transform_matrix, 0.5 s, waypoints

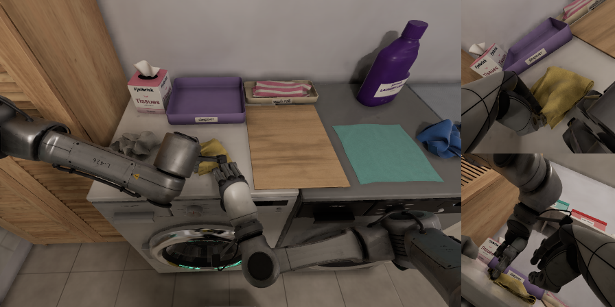R 474 28 65, 87 29 -40, 38 13 92, 12, tips 16 37 134, 25 65 135, 6 65 135, -11 65 131. L 543 107 17, 6 1 -100, -98 -17 -6, 0, tips 17 -43 133, 17 -62 134, 7 -49 68, -11 -46 60. Base. Head 0 49. Camera 132 0 548, 66 0 -75, 0 -100 0
right matrix: -0.323 0.380 0.867 0.474 0.946 0.134 0.294 0.028 -0.004 0.915 -0.403 0.065; gripper: 0.012; thumb: 0.016 0.037 0.134; index: 0.025 0.065 0.135; middle: 0.006 0.065 0.135; ring: -0.011 0.065 0.131
left matrix: 0.170 -0.984 0.061 0.543 -0.985 -0.170 0.010 0.107 0.001 -0.061 -0.998 0.017; gripper: 0.000; thumb: 0.017 -0.043 0.133; index: 0.017 -0.062 0.134; middle: 0.007 -0.049 0.068; ring: -0.011 -0.046 0.060
base: 0.000 0.000 0.000
head: 0.000 0.851

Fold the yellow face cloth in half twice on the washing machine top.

right matrix: -0.323 0.381 0.867 0.474 0.946 0.134 0.294 0.028 -0.004 0.915 -0.403 0.065; thumb: 0.016 0.036 0.134; index: 0.025 0.064 0.135; ring: -0.011 0.066 0.131
left matrix: 0.169 -0.985 0.046 0.549 -0.986 -0.169 0.009 0.108 -0.002 -0.047 -0.999 0.015; gripper: 0.004; thumb: 0.015 -0.033 0.135; index: 0.016 -0.068 0.136; middle: 0.007 -0.045 0.077; ring: -0.011 -0.043 0.070
